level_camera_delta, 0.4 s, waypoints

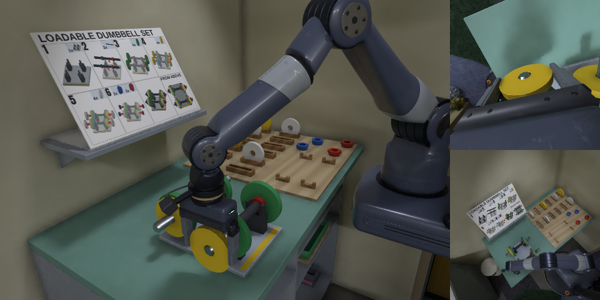R -46 429 531, -1 100 -1, -83 0 56, 101. Base. Camera 517, -1 37 93, 100 3 0

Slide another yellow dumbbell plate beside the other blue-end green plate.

R506498509500500500491 B500500500
